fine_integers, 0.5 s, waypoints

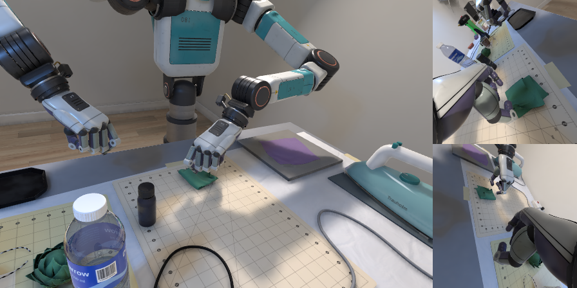R 360 -362 99, 0 -1 -100, 67 74 0, 13, tips 17 26 104, 17 70 105, 7 36 87, -9 31 78, -18 32 70. L 428 -130 38, 1 -5 -100, -23 97 -5, 20, tips 17 -21 105, 17 -75 105, 6 -36 87, -9 -31 78, -18 -32 70. Camera 898 -411 407, -74 48 -47, 50 86 9
35954,-36233,9887,11258,29269,-54,1262,1702,2559,10401,1724,7019,10547,655,3623,8700,-874,3129,7846,-1762,3203,6981,42760,-12989,3841,-3555,31136,-808,1991,1659,-2076,10502,1653,-7542,10527,634,-3592,8655,-874,-3141,7834,-1834,-3237,6986

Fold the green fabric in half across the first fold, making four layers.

35917,-36304,9884,11279,29258,-56,1298,1660,2570,10394,1716,7051,10563,570,3642,8707,-874,3185,7686,-1743,3235,7077,42563,-12894,3745,-5130,30943,-689,1681,1659,-2376,10402,1653,-7143,10527,628,-3611,8681,-869,-3149,7760,-1806,-3259,7017
